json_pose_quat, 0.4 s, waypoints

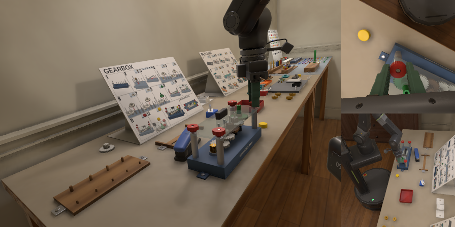R 279 -299 116, 0 0 -100, 1 100 0, 26. Base. Camera 437 336 287, 14 -95 -28, -99 -11 -12
{"arm": {"position": [0.279, -0.299, 0.116], "rotation": [0.000, -0.004, -1.000, 0.000], "gripper": 0.026}, "base": [0.000, 0.000, 0.000]}

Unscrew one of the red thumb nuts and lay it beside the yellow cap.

{"arm": {"position": [0.279, -0.299, 0.115], "rotation": [0.000, 0.462, -0.887, -0.001], "gripper": 0.016}}
